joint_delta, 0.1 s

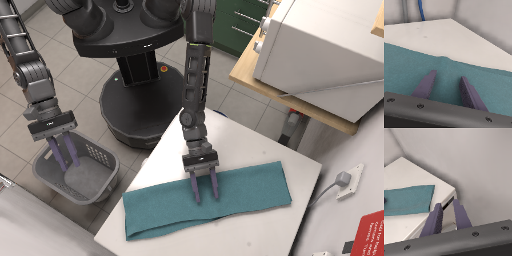R joints 8 17 4 108 124 -6 33, 679 -250 1026, 76 8 -64, 11 -99 0, 24. L joints -4 63 0 72 38 -18 126, 837 118 871, 85 -4 -52, -5 -100 0, 50. Torso joints 548. Camera 1028 4 1810, -42 13 -90, 27 96 1

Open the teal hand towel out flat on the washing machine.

R501500501500501499499500 L497504493496509504495497
